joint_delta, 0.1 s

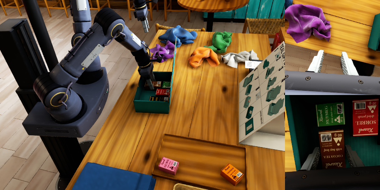R joints -44 68 9 87 -52 44 92, 403 173 31, 26 -1 -97, -5 -100 0, 57. L joints -3 -1 -34 107 -15 56 -26, 353 435 240, 18 0 -98, 0 -100 0, 40. Torso joints 525. Base. Camera 553 -869 808, -16 76 -63, 99 13 -9

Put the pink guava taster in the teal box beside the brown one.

R500481507505510515491500 L500499500501500500500500 B500500500
